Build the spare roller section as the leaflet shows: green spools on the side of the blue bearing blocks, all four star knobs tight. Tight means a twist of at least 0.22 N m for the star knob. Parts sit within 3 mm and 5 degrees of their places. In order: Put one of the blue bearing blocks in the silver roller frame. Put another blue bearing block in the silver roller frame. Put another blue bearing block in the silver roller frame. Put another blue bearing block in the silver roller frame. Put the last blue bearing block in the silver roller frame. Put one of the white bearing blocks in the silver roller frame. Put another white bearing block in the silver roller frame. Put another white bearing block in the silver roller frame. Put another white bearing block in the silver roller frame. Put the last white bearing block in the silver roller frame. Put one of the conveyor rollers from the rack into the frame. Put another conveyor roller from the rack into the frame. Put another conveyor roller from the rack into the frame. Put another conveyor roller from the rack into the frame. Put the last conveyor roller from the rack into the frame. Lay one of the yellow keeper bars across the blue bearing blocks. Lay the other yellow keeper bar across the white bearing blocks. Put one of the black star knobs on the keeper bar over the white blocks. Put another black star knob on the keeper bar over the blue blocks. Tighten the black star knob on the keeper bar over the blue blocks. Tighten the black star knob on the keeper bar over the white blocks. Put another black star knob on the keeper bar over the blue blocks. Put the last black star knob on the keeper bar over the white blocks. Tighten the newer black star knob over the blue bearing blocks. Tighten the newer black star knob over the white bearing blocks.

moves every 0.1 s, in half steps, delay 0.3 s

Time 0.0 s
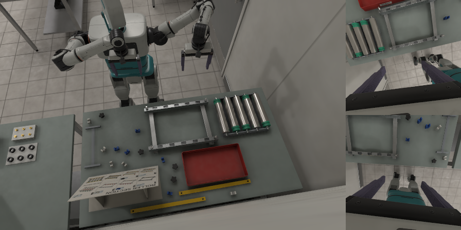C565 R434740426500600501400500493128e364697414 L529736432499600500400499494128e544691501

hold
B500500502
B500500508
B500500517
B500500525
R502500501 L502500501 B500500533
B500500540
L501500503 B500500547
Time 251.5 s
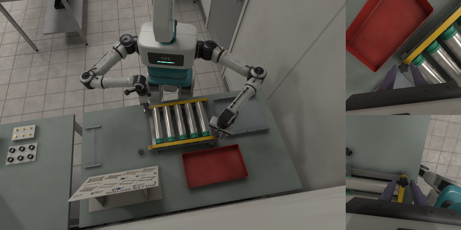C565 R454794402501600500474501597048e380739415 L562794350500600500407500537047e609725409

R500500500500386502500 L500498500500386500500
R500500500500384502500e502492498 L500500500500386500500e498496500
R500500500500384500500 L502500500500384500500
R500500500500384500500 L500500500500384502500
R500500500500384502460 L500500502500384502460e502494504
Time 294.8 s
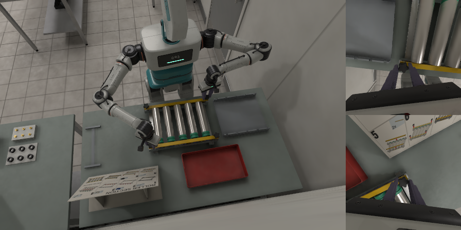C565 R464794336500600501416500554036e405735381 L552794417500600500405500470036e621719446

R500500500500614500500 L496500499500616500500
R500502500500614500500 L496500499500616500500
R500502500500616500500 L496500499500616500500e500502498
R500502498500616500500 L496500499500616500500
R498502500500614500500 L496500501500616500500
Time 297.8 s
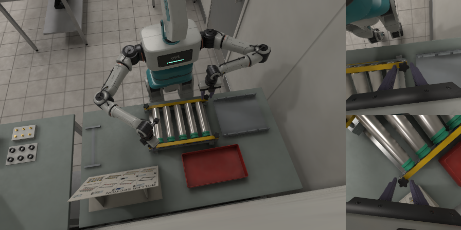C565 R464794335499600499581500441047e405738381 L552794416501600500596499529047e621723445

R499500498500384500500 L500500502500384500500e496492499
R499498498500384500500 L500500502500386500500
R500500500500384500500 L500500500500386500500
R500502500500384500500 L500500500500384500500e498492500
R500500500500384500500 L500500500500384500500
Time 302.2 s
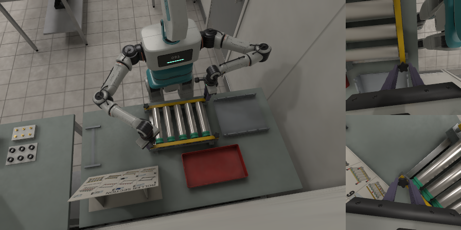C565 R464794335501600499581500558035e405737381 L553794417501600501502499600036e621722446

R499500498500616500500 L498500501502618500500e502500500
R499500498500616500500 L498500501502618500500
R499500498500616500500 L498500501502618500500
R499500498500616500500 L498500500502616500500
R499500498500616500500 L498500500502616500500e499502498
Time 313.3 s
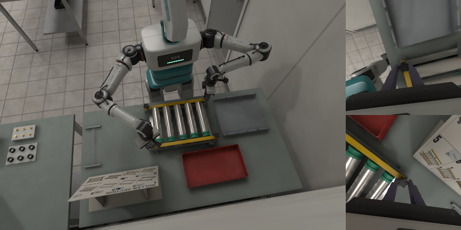C565 R463795335500600501422500437035e404735381 L552794417500600500504500400036e621719446

hold
hold
R500500500500548500500 L499500498500548502500
R500500500500598500500 L500500498500598502500
R500498500500616500500e500496500 L500500498500616500500e502504500
R498498500500616500500 L500500498500618500500
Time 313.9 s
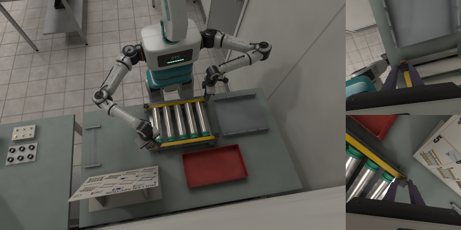C565 R463795335500600501420500441035e404735381 L552794417500600500499500400036e621718446

R498498500500616500500 L500500498500616500500
R498498500500616500500 L500500498500616500500e500502500
R500498500500616500500 L500500498500616500500
R500498500500616500500 L500500498500616500500
R500498500500616500500 L500500498500616500500e500502500
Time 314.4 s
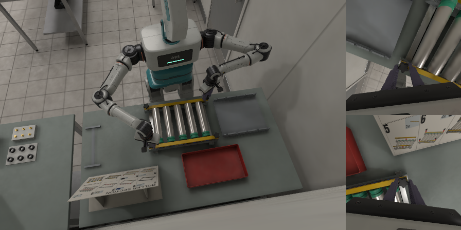C565 R463795336500600501410500543035e404735381 L552794417500600500411500454036e621720446

R500498500500616500500 L500500498500616500500
R500498498500616500500 L500500498500616500500
R500498498500616500500 L500500498500616500500e500502500
R500498498500616500500 L500500498500616500500
R500498498500616500500 L500500498500616500500
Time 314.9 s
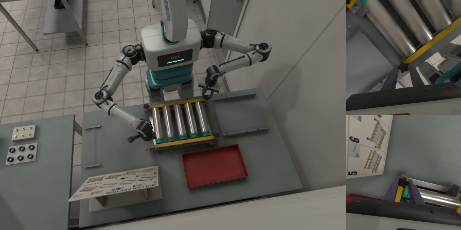C565 R464795336501600500497500600035e404736381 L553794417500600500418500558036e621721446

R500498498500616500500 L500500498500616500500e498498500
R500498498500616500500e500498500 L500500500500616500500
R500498498500616500500 L500500500500614500500
R500498498500616500500 L500500500500616500500
R500498498500616500500 L500500500500616500500
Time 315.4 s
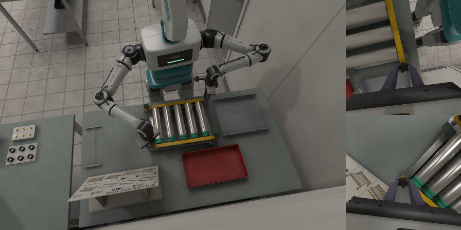C565 R464795335500600499587500549035e405737381 L553794417500600500514500599036e621721446

R500498498500616500500 L500500500500616500500
R499498498500616500500 L500500500500616498500e497496495
R499498498500616500500 L500500500500616498500
R499498498500616500500 L500500500500616500500
R499498498500616500500 L500500500500616500500
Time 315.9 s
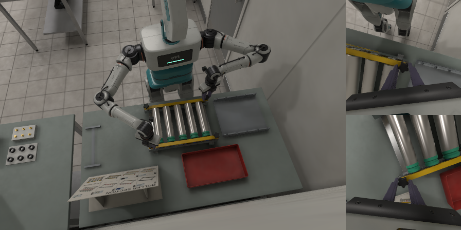C565 R464795334499600499583500445035e405738381 L552795416500600500594500533036e621723446

R498498500500616500500 L500500500500616500500e497500497
R498500500500608500514 L500500500500608500514
R498500500500566500512 L500500500500568500512
R499500498500524500500
R500500500
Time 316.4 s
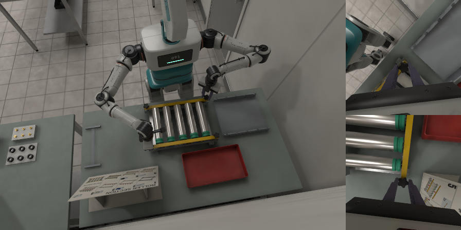C565 R463795335499600500500500400035e405739381 L552795416500600500580499440036e621724446

R501500502500492500500 L500500500500492500500
R501500502500452500500 L500500500500454500500
R501502502500410500500 L502500499500412500500
R501502502500390500500e498488500 L502500499500392500500e498492501
R500500500500388500500 L500500500500388500500
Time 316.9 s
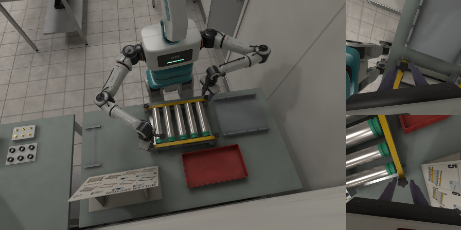C565 R463795335499600500477500403047e405739381 L552795416500600499564499423048e622724446

R498498500500388500500 L500500500500388500500
R500500500500388500500 L500500500500388500500
R500500500498388500500 L500500500500388500500e498492500
R500498500498388500500 L498500501500388500500
R500498500500388500500 L498498500500388500500
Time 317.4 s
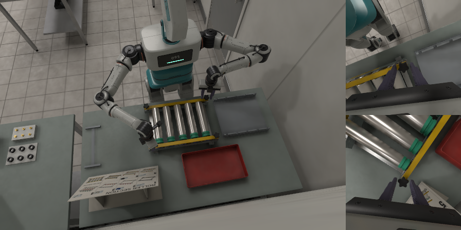C565 R463795334499600500571500429047e405737381 L553795416501600500599499513048e622723446

R502500500500388500500 L500500500500390500500
R502500500500388500500 L502500500500390500500e501494502
R500500500500388500500 L500500500500388500500
R498500500500388500500 L500500500500388500500
R500500500500388500500 L500500500502388500500
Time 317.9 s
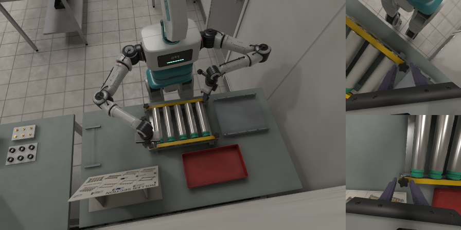C565 R464795335501600499596500527047e405737381 L553795417500600500537500593048e622722446

R500500500500388500500 L500500500502388500500e500492500
R500500502500386500500 L500500500500390500500
R500500502500388500500 L500500500500390500500
R500500500500388500500 L500500500500388500500
R500500498500388500500 L500500500500388500500e498490500
